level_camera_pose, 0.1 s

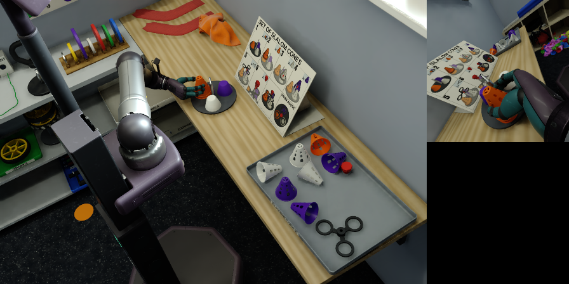R -273 1365 1483, 89 28 35, 37 0 -93, 45, tips 15 12 125, 24 70 126, 6 75 125, -10 41 61, -22 40 55. Base. Camera 1434, -12 76 64, 99 16 0
R432841621589528535537500407045t500500500i500500500m500500500r500500500l500500500 B500500500

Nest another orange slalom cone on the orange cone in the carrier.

R432841621589528535537500407053t500495500i500505500m500506500
